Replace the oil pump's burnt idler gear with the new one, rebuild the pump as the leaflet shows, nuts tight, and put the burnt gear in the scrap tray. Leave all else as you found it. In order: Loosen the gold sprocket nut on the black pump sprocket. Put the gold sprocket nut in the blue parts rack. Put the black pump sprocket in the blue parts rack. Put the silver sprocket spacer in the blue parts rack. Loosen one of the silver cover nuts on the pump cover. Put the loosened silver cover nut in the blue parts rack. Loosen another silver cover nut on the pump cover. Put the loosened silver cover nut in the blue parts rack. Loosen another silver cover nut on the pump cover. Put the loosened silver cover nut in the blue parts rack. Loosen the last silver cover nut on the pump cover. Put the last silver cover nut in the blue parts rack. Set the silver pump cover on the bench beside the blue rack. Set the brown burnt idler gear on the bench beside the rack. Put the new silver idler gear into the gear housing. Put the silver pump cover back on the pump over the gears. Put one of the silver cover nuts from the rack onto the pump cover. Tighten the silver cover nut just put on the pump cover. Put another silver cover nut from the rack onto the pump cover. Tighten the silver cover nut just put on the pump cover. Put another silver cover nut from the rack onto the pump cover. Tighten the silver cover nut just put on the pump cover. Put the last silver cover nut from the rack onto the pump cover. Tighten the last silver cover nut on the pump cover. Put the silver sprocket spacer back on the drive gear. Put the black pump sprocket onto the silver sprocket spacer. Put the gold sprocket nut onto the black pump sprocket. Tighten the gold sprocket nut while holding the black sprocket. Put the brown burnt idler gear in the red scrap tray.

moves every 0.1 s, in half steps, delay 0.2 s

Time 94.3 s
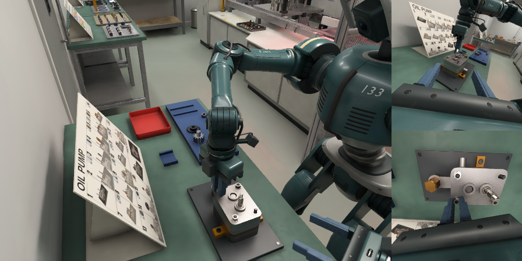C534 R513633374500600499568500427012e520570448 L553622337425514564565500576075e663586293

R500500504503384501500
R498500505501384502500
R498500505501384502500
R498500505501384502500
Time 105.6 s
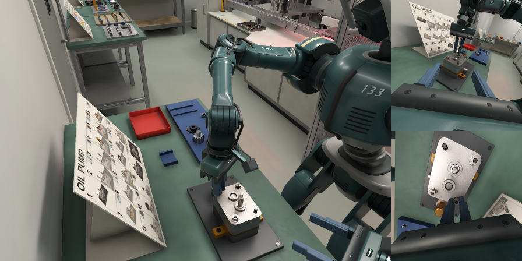C534 R513632374500600500455500411012e522566447 L553622337425514564565500576075e663586292

R501500502500384500500
R499500503501384502500
R499500503501384502500
R499500503501384502500
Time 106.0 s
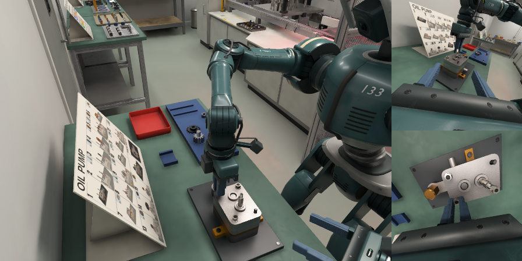C534 R513632374500600500541500409012e521569448 L553622337425514564565500576075e663586292

R500500504501384502500
R500500504501384502500
R498500505503384501500
R498500505503384501500
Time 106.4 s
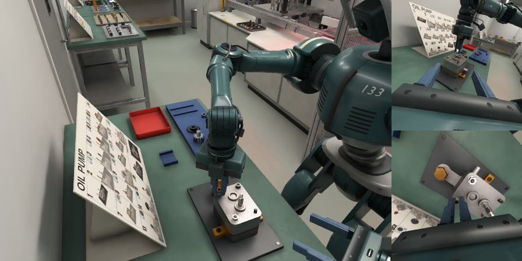C534 R513632374500600499599500486012e520573448 L553622337425514564565500576075e663586293

R498500505501386502500
R497500504501384502500
R497500504501384502500
R497500504501384502500
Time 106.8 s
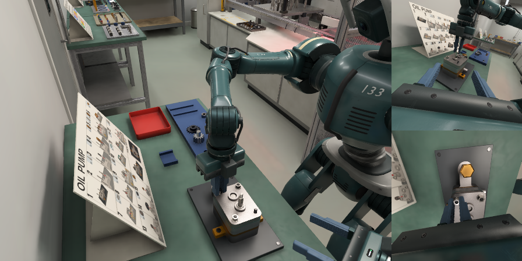C534 R513632374500600499580500559012e519574448 L553622337425514564565500576075e663586293

R496500505502384504500
R496500505502384504500
R497500504501384502500
R497500504501388502500
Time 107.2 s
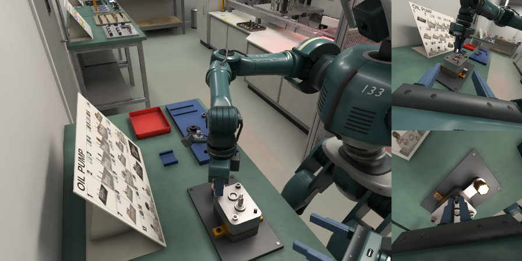C534 R513632374500600500503500600012e519576448 L553622337425514564565500576075e663586292

R497500504501398502500
R497500504501416502510
R496500502501452502507
R498500501500484500500
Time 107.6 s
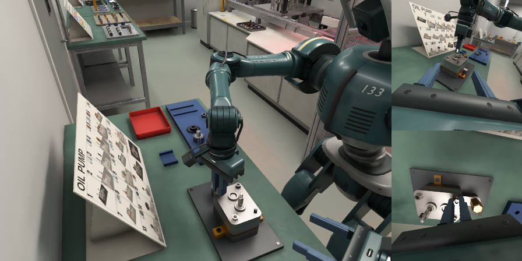C534 R513632374500600500428500569012e519578449 L553622337425514564565500576075e663586292

hold
hold
hold
R502500499500548500500e502490499
